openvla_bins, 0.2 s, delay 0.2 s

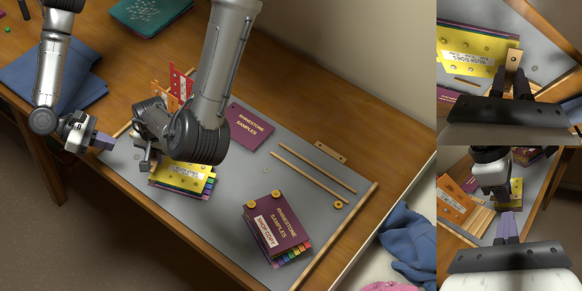R -279 -5 1523, 92 33 23, -15 80 -58, 0. L -162 25 1559, 0 58 81, -95 -26 19, 19. Base. Camera 2185, 0 -58 -81

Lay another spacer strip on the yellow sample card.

128 128 128 128 128 128 0 128 128 128 128 128 128 0 128 128 128
